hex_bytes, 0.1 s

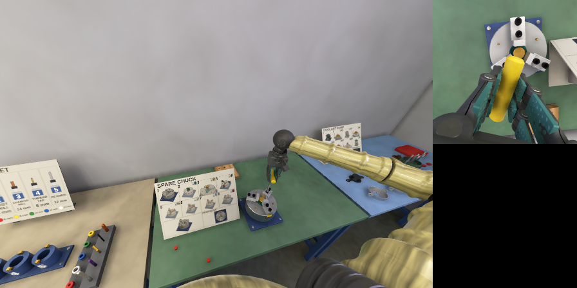R 293 573 534, 0 100 -1, -99 0 15, 20. Base. Camera 834, 0 57 82, 100 0 0

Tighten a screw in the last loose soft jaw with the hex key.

7FC7FE80180280BA8AFFF800800800
